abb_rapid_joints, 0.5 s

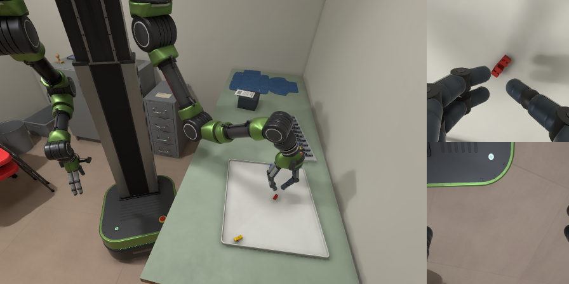R joints -4 -46 121 0 -105 -2, 117 -214 652, 15 3 -99, 98 9 15, 126, tips 0 -75 146, 12 74 147, -12 74 147. L joints 38 26 93 -14 -87 -147, 528 578 889, 8 -13 -99, 31 95 -10, 15, tips 0 17 146, 12 -15 147, -12 -15 147. Torso joints 557. Base. Camera 960 204 1476, -76 22 -62, 25 97 3
T_ROB_R: MoveAbsJ [-3.8,-46.5,120.6,0.2,-105.5,-1.8], vmax, fine, tool0;
T_ROB_R: g_MoveTo 126.1;
T_ROB_R: Set_thumb [0.0,-75.0,145.5];
T_ROB_R: Set_index [11.5,73.8,146.7];
T_ROB_R: Set_middle [-11.5,73.8,146.7];
T_ROB_L: MoveAbsJ [38.0,26.4,93.4,-14.1,-87.4,-146.6], vmax, fine, tool0;
T_ROB_L: g_MoveTo 14.9;
T_ROB_L: Set_thumb [0.0,16.7,145.6];
T_ROB_L: Set_index [11.5,-15.4,146.7];
T_ROB_L: Set_middle [-11.5,-15.1,146.8];
Set_torso [557.1];
Set_base [0.0,0.0,0.0];

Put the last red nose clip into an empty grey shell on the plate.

T_ROB_R: Set_thumb [0.0,-74.8,145.6];
T_ROB_R: Set_index [11.5,73.6,146.8];
T_ROB_R: Set_middle [-11.5,73.6,146.8];
T_ROB_L: MoveAbsJ [36.4,25.7,90.2,-12.3,-83.1,-148.0], vmax, fine, tool0;
T_ROB_L: Set_thumb [0.0,16.8,145.6];
T_ROB_L: Set_index [11.5,-15.5,146.6];
T_ROB_L: Set_middle [-11.5,-15.2,146.7];
